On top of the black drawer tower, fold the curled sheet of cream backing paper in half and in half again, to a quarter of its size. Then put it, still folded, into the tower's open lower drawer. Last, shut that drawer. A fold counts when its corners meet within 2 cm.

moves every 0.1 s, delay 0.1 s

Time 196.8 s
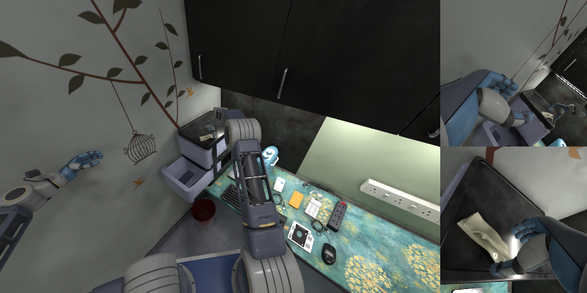C541 R485637444500600502460498592062t513502605i518577605m503577605r490577603e516568344 L373606356590501544544500410044t512489604i518432606m503432605r489432602e373613236

R490501496
R491503495
R491503495
R492502495
R495501497
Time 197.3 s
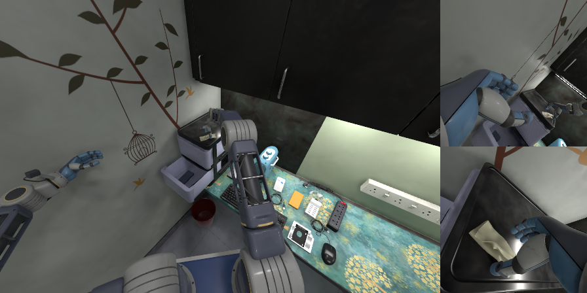C541 R479639443500600501458499591062t513502605i518577605m503577605r490577603e513569344 L373606356590501544544500410044t512489604i518432606m503432605r489432602e373613236

hold
hold
hold
R501491498
R502485499t500504499i500493500m500494500r500495500
R505487500501503501500t500510499i500487500m500488500r500489500
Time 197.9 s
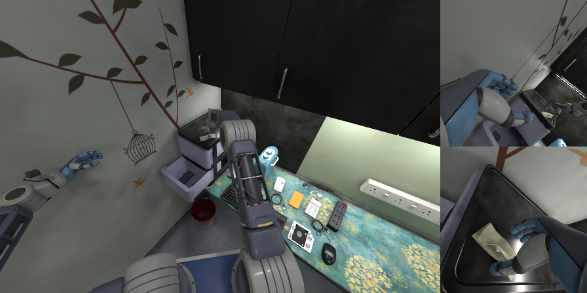C541 R478638442500600501458499591062t513502605i518577605m503577605r490577603e512569344 L373606356590500544544500410044t512489604i518432606m503432605r489432602e373613236

R508494500501506501500t500511500i500487500m500488500r500489500
R509497500501507500500t500512500i500488500m500488500r500489500
R510498501501507500500t500511500i500490500m500489500r500488500
R510499501501507501500t500510500i500496500m500495500r500494500
R509499501501507501500t500503500i500496500m500495500r500494499
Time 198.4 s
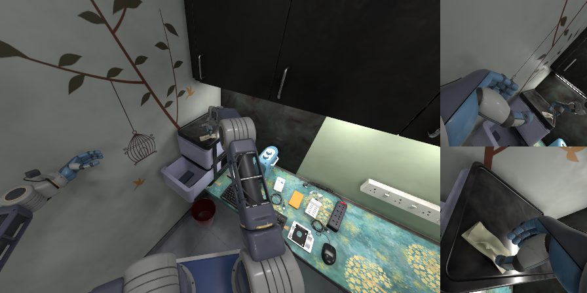C541 R482635443500600503467497594030t513517604i518559605m503560605r490561603e511566342 L373606356590500544544500410044t512489604i518432606m503432605r489432602e373613236

R509499501501507500500t500503500i500498500
R509499500501507500500m500498500r500498500
R509500500500507500500t500507498i500496499m500498499
R507502500500505501500t500502500i500499500m500499500
R504506498500503500500i500501500m500501500
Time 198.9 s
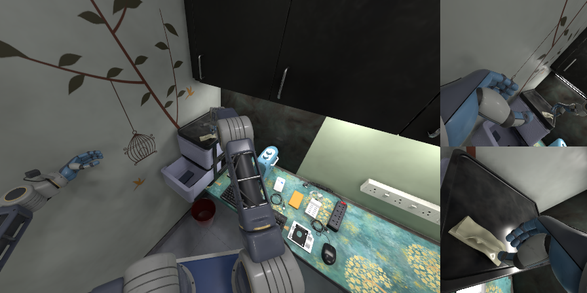C541 R486635444499600504480496598018t513524604i518554605m503555605r490556602e509565341 L373606356590500544544500410044t512489604i518432606m503432605r489432602e373613236

R503508497
R501508497m500501500
R502507498
R501506497
R501506497
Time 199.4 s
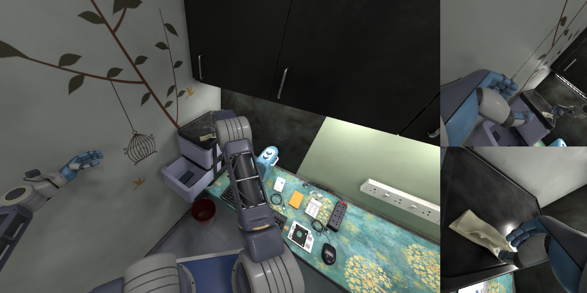C541 R487639444499600504483496598019t513524604i518555605m503556605r490556602e508566341 L373606356590501544544500410044t512489604i518432606m503432605r489432602e373613236

R501506497
R501506497
R501505497
R501506497
Rt499499500i500500501
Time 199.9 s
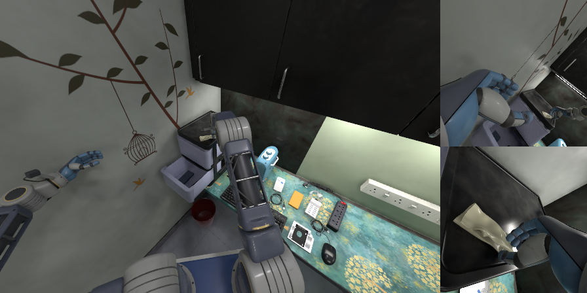C541 R487642443499600504483496598019t513524604i518555605m503556605r490556602e508566341 L373606356590501544544500410044t512489604i518432606m503432605r489432602e373613236

hold
R501503498500500500500
hold
hold
R502503498499500500500i500499500r500496500
R502503497498500500500t500505499i500496499m500498500r500493500
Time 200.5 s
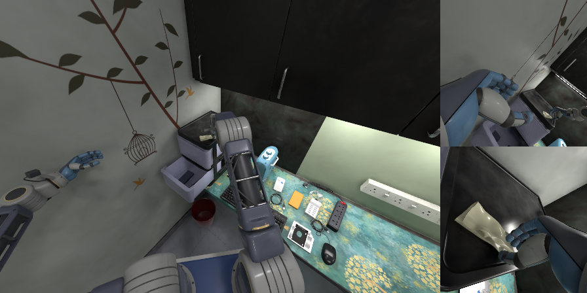C541 R487643443499600505483495598018t513524604i518555606m503556605r490556602e508566341 L373606356590500544544500410044t512489604i518432606m503432605r489432602e373614237

R502503497497500500500t501511497i500493498m500497499
R501503497497500499500t501514496i500491497m500496498
R501503496497500499500m500497499
Ri499492498r500499500
hold
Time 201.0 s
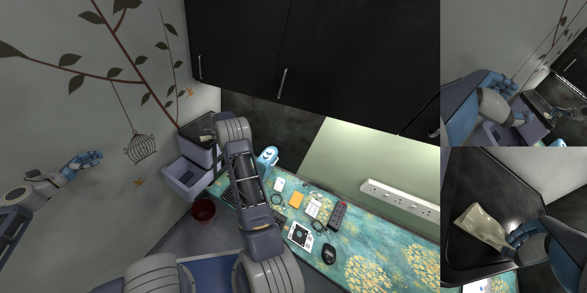C541 R487643442499600501483498598008t513532603i518552605m503552604r490549602e508567342 L373606356590500544544500410044t512489604i518432606m503432605r489432602e373614236

Rm500498500r500499500
Rt501507498i500492498r500499500
Ri500492498r500499500
R502503497
R502502497t501498501i500500499m500505501r499507501
R502501498t500482503i500514501m500516502r499516501
R501499498t500471502i500524501m500524501r500526500
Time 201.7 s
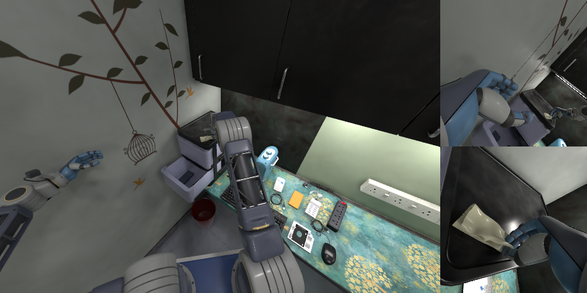C541 R488643442499600501483499598009t512531603i518552605m503554605r489552603e509566342 L373606356590500544544500410044t512489604i518432606m503432605r489432602e373613236

R501496499499500500500t500472500i500524500m500520500r501519499
R502492499t499478499i500519498m500514499r501511499
R503488498t497479498i500507498m500505499r500506499
R502487498t495481498i500499500m500501500
R499487499500499500500t498497500
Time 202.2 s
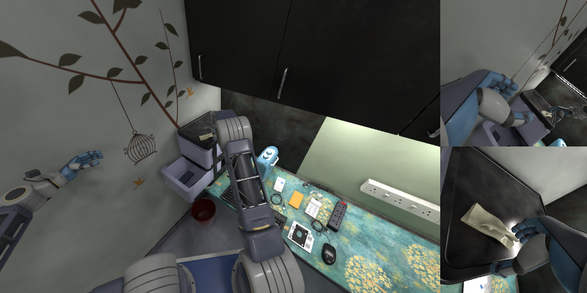C541 R488639441500600500483500598067t513499604i518579604m503578605r490576602e509566341 L373606355590500544544500410044t512489604i518432606m503432605r489432602e373613236

R496491500500493500500t500505501m500499500
R493494501500487500500
R491498500500485500500
R490499499500486500500t500502500
R490501498500491500500
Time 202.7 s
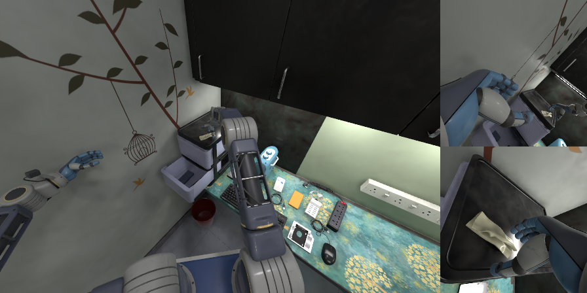C541 R484637442500600500465500594062t513501604i518576605m503577605r489577602e513566342 L373606355590501544544500410044t512489604i518432606m503432605r489432602e373613236

R491502498
R492504496
R493504496
hold
R499500498
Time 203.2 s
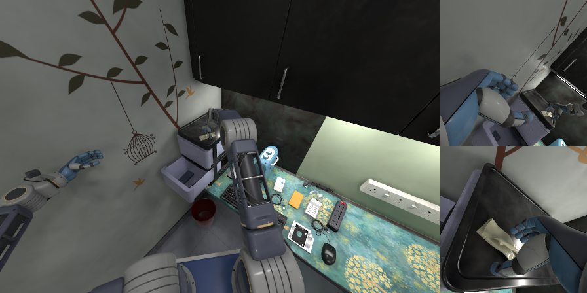C541 R479638441500600500460500592061t513502604i518576605m503577605r489577602e512568343 L373606356590500544544500410044t512489604i518432606m503432605r489432602e373613236

hold
hold
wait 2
R504498500505501502500t500503500i500498500m500499500r500497500
R508498501511502504500t500508500i500495500m500498500r500494500
R511497501513502505500t500505500i500495500m500495500r500495500
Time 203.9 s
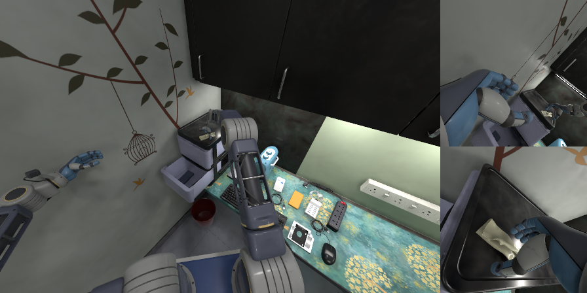C541 R480638441498600505461495592059t513504604i518575605m503576605r489575602e513567343 L373606355590500544544500410044t512489604i518432606m503432605r489432602e373613236

R511497501512502505500t500502500i500498500m500499500r500495500
R510498502512502505500t500506500i500496500m500497500
R510499502513503505500t500504500i500495500m500495500r500495500
R510498501513503505500t500504500i500495500
R509497501512502505500t500504500i500495500m500495500r500495500
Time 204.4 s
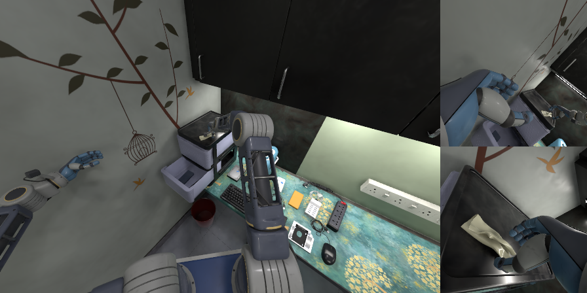C541 R485638444490595529467470589045t513512604i518568605m503570605r489568602e522562341 L373606356590500544544500410044t512489604i518432606m503432605r489432602e373613236

R509498501512502505500i500495500m500495500r500496500
R509500501512502505500t500503500m500495500
R506502501508501503500t500501500i500499500m500499500
R503505500504501501500t500506500i500497500m500499500
R501506500t500502500i500498500
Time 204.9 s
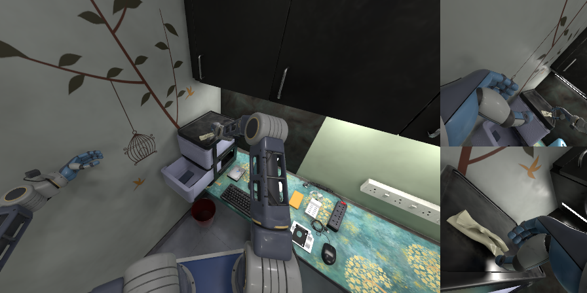C541 R488638445485587546473451583036t513515604i518563605m503565605r489563602e533564342 L373606356590501544544500410044t512489604i518432606m503432605r489432602e373613236

R501506500t500507499i500495500m500497500
R501504500t500498500i500501500m500498500
hold
hold
hold
hold
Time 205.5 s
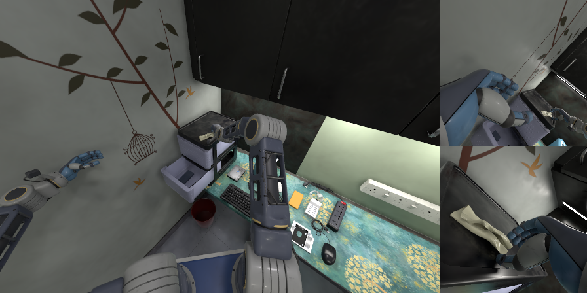C541 R488640446485587547473451583033t513517604i518562605m503562605r489563602e533565343 L373606356590501544544500410044t512489604i518432606m503432605r489432602e373613236

hold
hold
R499499498
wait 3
R503499499t500503500i500498500m500499500r500497500
R504500499t500510498i500495499m500497499r500494500
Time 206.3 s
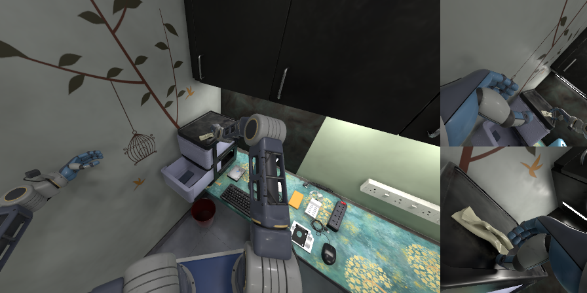C541 R488640446485587547473451583033t513517604i518562605m503562605r489563602e533565343 L373606356590501544544500410044t512489604i518432606m503432605r489432602e373613236

Rt501518496i500490498m500495499r500494500
R502501498500499501500t501517495i500490498m500494499r500495500
Rt500499502i500498501m500497501r500495500
R503501498t499494503i500500502m500497501r500495500
Rt499495503i500500501m500497501r500495500
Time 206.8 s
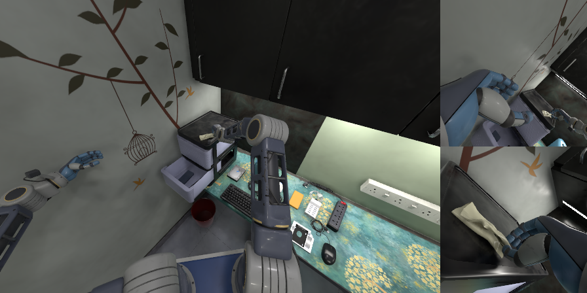C541 R489641446484587547473451583009t514533601i518552604m503556604r489555602e535566343 L373606356590501544544500410044t512489604i518432606m503432605r489432602e373613236

R502501498501500500500t500501501i500496500m500495500r500495500
R501501498t500503500i500495500m500495500r500496500
R501501498501500500500t500503500m500495500
R501500498t500506498i500497499m500498499r500497500
Rt501515495i499492497m500496498r500496500
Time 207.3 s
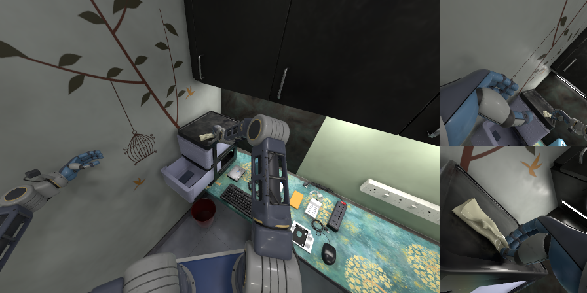C541 R489642445484586548473450582007t513530604i518549605m503550605r489548602e536566344 L373606356590501544544500410044t512489604i518432606m503432605r489432602e373613236

Rt502522490i499488495m501494497
hold
Rt503518491i500489495
hold
Rt502518491i499488495m500496498r500499500
hold
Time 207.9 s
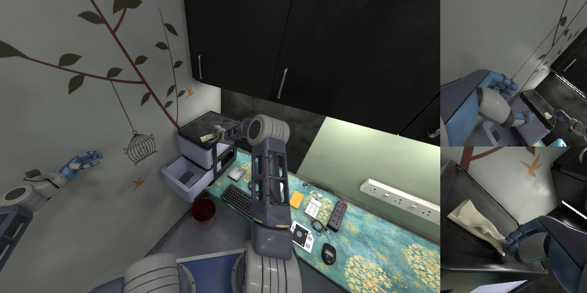C541 R490642445484586548473450582000t514537602i518547604m504547604r489545602e536566344 L373606356590501544544500410044t512489604i518432606m503432605r489432602e373613236

hold
hold
Rt503518491
R500498499498498500500t502516492i500489495m500497499
R498496500495493498500t501507497i501494498m499500500r500503500
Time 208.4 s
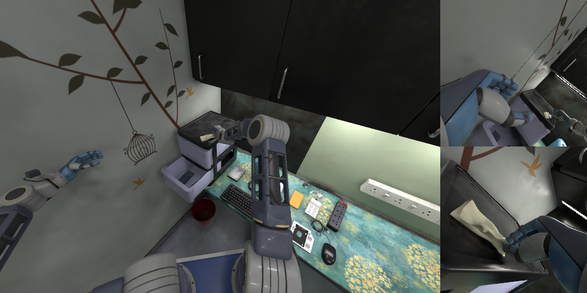C541 R489642445484587547472450582000t513537602i517547605m504546603r489544602e536566344 L373606356590501544544500410044t512489604i518432606m503432605r489432602e373613236

R498495500491492496500t500493501i501502500m499505501r500508500
R500494499487496495500t500489502i501505501m500507502
R500493498485499494500t500486502i500508501m500508502r500508500
R501492499484500493500t500491502m500505501
R501492500483500493500t500496500i500503500m500502500
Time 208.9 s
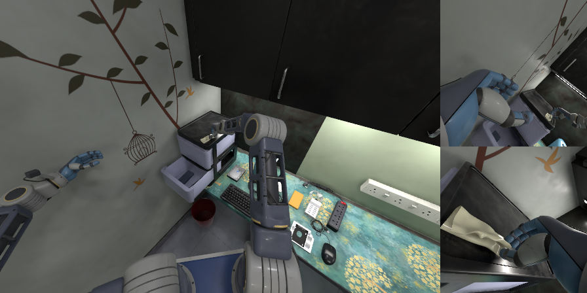C541 R489640444488596526462471588015t513526604i518553605m503554605r489553602e533565343 L373606356590501544544500410044t512489604i518432606m503432605r489432602e373613236

R500493501483500493500
R500495501483500493500
R500496500483500492500
R500498500484500492500
R500499500485500493500
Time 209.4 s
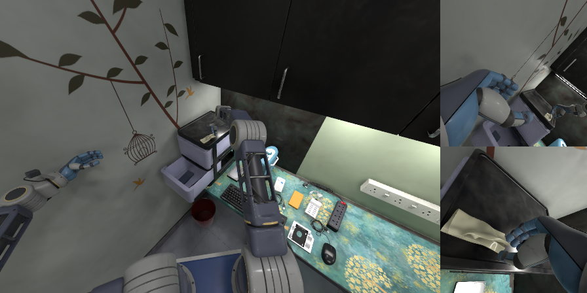C541 R489637444502600495460506592018t513524604i518555605m503555605r489555602e521570346 L373606355590501544544500410044t512489604i518432606m503432605r489432602e373613236

R501500500486500494500
R501501498489500495500
R502504495493500497500
R503504494
R503505495
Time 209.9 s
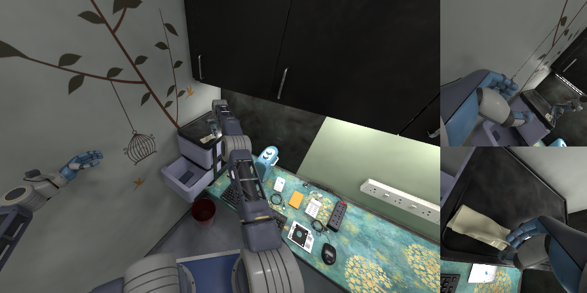C541 R489639443510596475462527588018t513524604i518555605m503555605r489555602e513591353 L373606355590501544544500410044t512489604i518432606m503432605r489432602e373613236

R502505495500500500500
R502505496
R502505497
R502504497
hold
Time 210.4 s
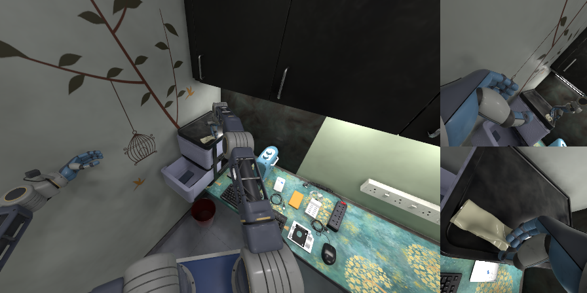C541 R490642442510596475462527588018t513524604i518554605m503555605r489555602e515586352 L373606356590500544544500410044t512489604i518432606m503432605r489432602e373613236

hold
hold
R501495498i500501501
R501489498t500494500i500509501m500507500r500507500
R499486498t500482501i499522500m500516501r500517500
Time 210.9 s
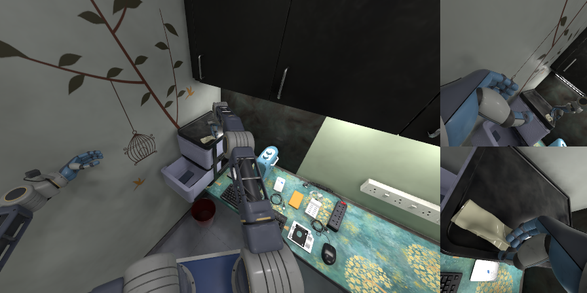C541 R490641442510596475462527588019t513523604i518555606m503555605r489555602e515585352 L373606356590500544544500410044t512489604i518432606m503432605r489432602e373613236

R497488497501499501500i500517499m500516500
R494492496504496502500t500489500i500509499m500511500r500511500
R492495495507493504500
R489497493508491505500
R488498493508491505500
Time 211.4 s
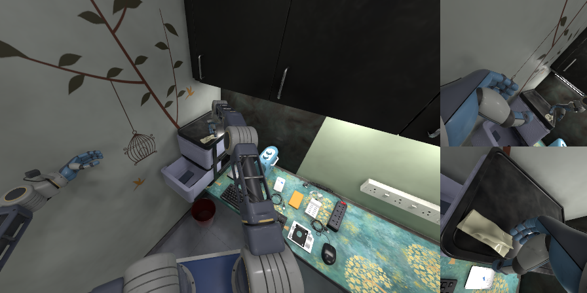C541 R487637440508598483454519587054t513506605i518573605m503572606r489573602e516578349 L373606355590500544544500410044t512489604i518432606m503432605r489432602e373613236

R488498493508492505500
R488498493508492504500
R488499493508491504500
R490499493507492505500
R494499495504495503500
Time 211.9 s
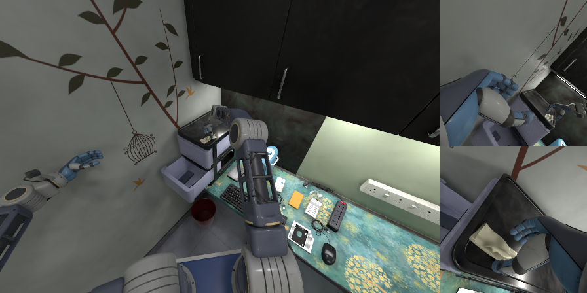C541 R480637438502600498440503580054t513506605i518573605m503573606r489573602e521569345 L373606356590500544544500410044t512489604i518432606m503432605r489432602e373613236

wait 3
R501499499
hold
hold
R501500499
hold
hold
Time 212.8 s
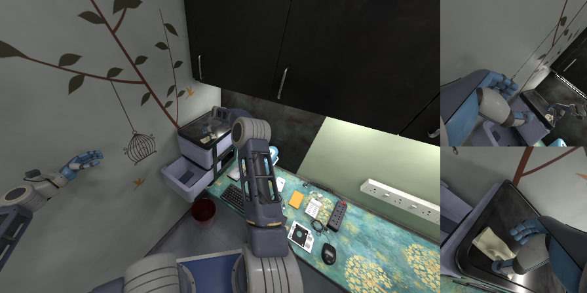C541 R478637437500600500437500578054t513506605i518573605m503573606r489573602e523568345 L373606356590501544544500410044t512489604i518432606m503432605r489432602e373613236

hold
R508495501t500512500i500487500m500488500r500488500
R515493502
R518494503499497499500t500504500i500495500m500495500r500494500
R517496503498493498500t500505499i500498500m500499499r500496500
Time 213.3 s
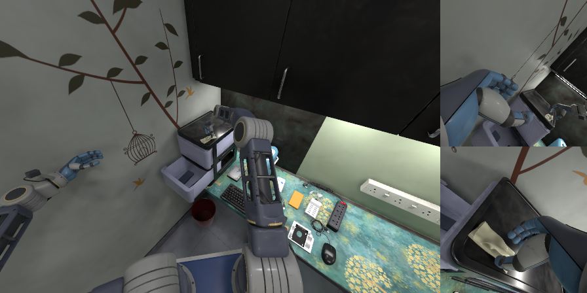C541 R482635438500600500437500578034t513516605i518562605m503563606r489563603e524568345 L373606355590501544544500410044t512489604i518432606m503432605r489432602e373613236

R518498504497490497500t500503500i500497500m500497500
R518499504496489497500i500498500m500497500
R517500503496489497500t500507499i500495499m500495499
R517500503497490497500t500502500i500498500m500499500
R512503501497493496500t500499500i500500501
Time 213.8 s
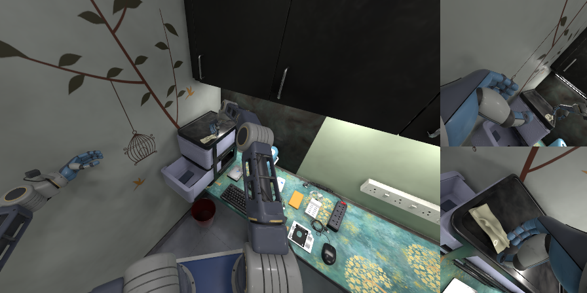C541 R492635441506600494424508564025t513521604i518559605m503559605r489560603e528577349 L373606356590501544544500410044t512489604i518432606m503432605r489432602e373613236

R505506499497498496500i500502500
R501507497497500496500i500501500
R502507497497500497500
R501508498497500497500
R501507498498500496500
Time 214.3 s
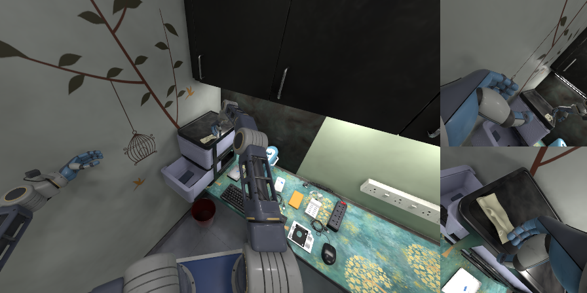C541 R494639440513599489422517560028t513519604i518560605m503560605r489560603e526584352 L373606356590501544544500410044t512489604i518432606m503432605r489432602e373613236

R502507498
R502507498
R502504498
hold
hold
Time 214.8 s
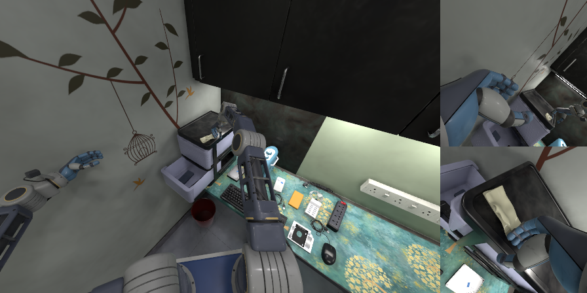C541 R495642440516598488423520560028t513519604i518559605m503560605r489560603e524586353 L373606355590501544544500410044t512489604i518432606m503432605r489432602e373613236

R500496498499500500500
R500492498
R500489498502500502500
R500487498504500505500
R499488499505500506500
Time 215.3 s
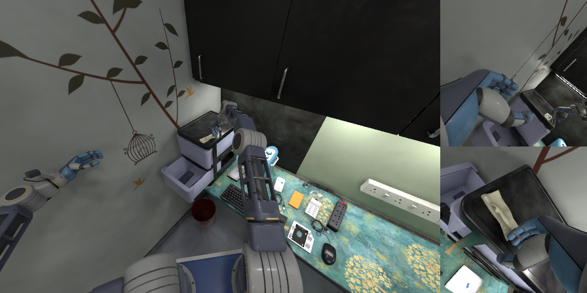C541 R494639440514598489422518560028t513519604i518560605m503560605r489560603e525585353 L373606355590500544544500410044t512489604i518432606m503432605r489432602e373613236

R497490501505500507500
R494493503505500507500
R493497504504500506500
R495499502503500503500
hold
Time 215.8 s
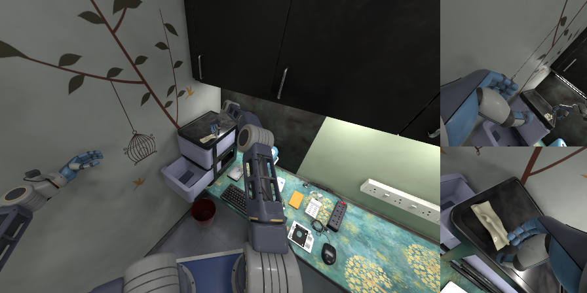C541 R491636442503600497421504561028t513519604i518560605m503560605r489560603e529580351 L373606356590501544544500410044t512489604i518432606m503432605r489432602e373613236

hold
hold
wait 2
R501502499498500498500
R502505500496500496500
R502506499496500495500
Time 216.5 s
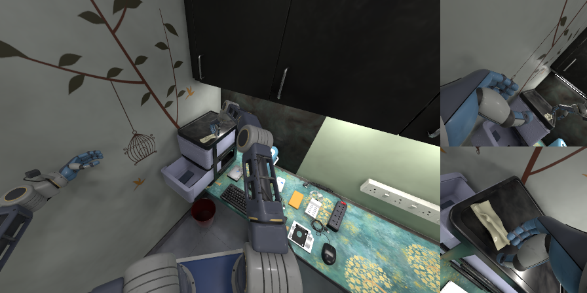C541 R491637442505600496421507561028t513519604i518560605m503560605r489560603e529580351 L373606356590501544544500410044t512489604i518432606m503432605r489432602e373613236

R504505498496500495500
R504506497496500494500
R504507496496500494500
R503507496497500496500
R503506496498500498500
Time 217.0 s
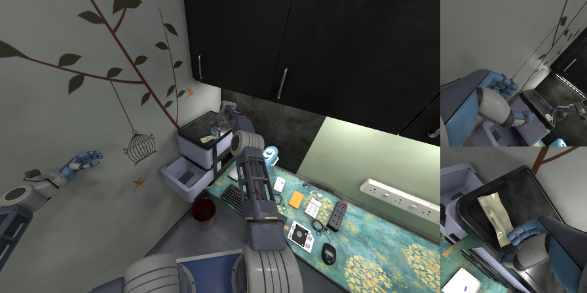C541 R493640441515598488422519560028t513519604i518560605m503560605r489560603e523587353 L373606355590501544544500410044t512489604i518432606m503432605r489432602e373613236

R504505496
R505504496
R505503496
R505502496
R505502495
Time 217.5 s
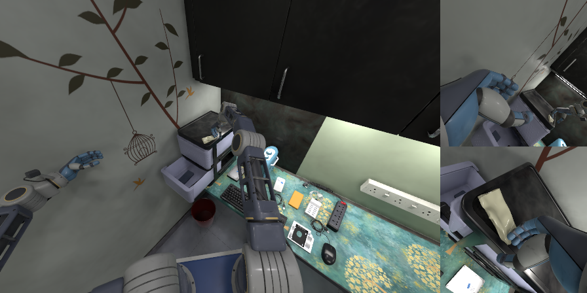C541 R494642440515598487423520560028t513519604i518560605m503560605r489560603e524586353 L373606356590501544544500410044t512489604i518432606m503432605r489432602e373613236

hold
R504503497
R503503497i500498500
hold
Ri500497500
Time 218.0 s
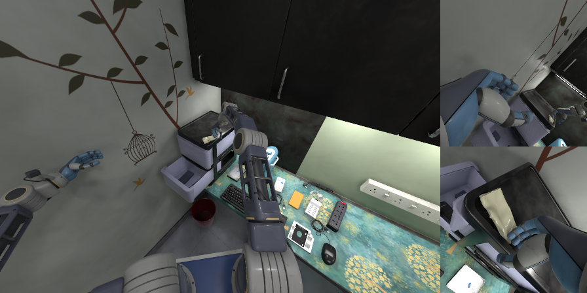C541 R495642439515598487422520560029t513519604i517561605m503560605r489560603e526584353 L373606356590500544544500410044t512489604i518432606m503432605r489432602e373613236

hold
R504503497i500496500
R505503496
R506503496
R506503496i500495499
R505503495i500493499
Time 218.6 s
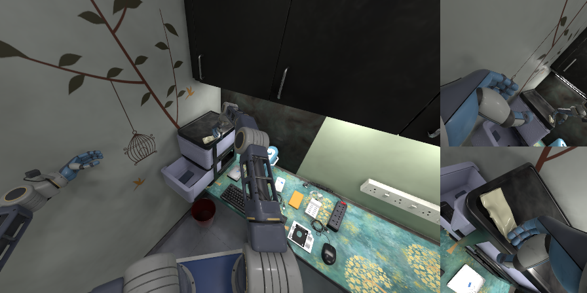C541 R496642439515598488422519560030t513519604i518563606m503560605r489560603e527583352 L373606356590500544544500410044t512489604i518432606m503432605r489432602e373613236

R505503495
Ri500491498
R504503497i500490498
Ri500490498m500499499
Ri500490498
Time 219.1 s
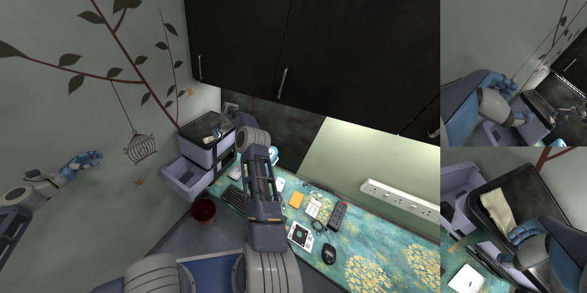C541 R496642438515598488422519560030t513519604i518562605m503560606r489560603e527582352 L373606355590500544544500410044t512489604i518432606m503432605r489432602e373613236

Ri500490498
Ri500489498
R501502499
R498502501m500499500
R497502504500500500500
R496502505501500501500
R495501506502500502500i500498500m500501501
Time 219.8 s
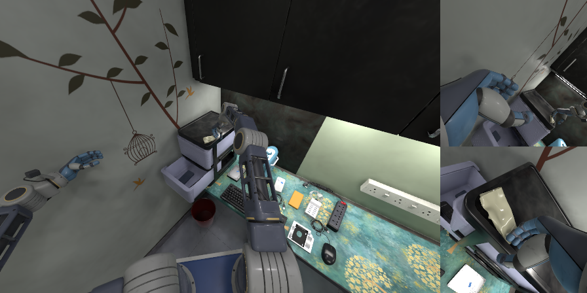C541 R495642440515598487423520560025t513519604i518554604m503559605r489560603e526585353 L373606355590501544544500410044t512489604i518432606m503432605r489432602e373613236

R493500507503500503500i500501501
R494500506503500504500i500504501m500503501
R495499504503500504500i499505502
R497495502503500504500t500502500i499506502
R498491500503500504500t499504500i500506501 L501499499
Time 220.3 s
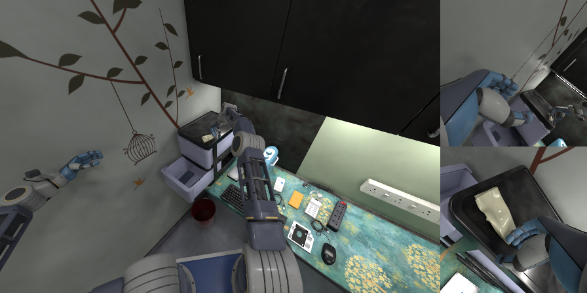C541 R492642443510599492422513561028t513516605i518554604m503560605r489560603e525589354 L373606356590501544544500410044t512489604i518432606m503432605r489432602e373613236

R499486499503500504500i500505500m500499500
R499485498503500503500t500496500i500508500m500504500r500505500
R494487497502500502500t500485500i500515500m500514500r500514500
R490492497r500512500
R488495497r500509499
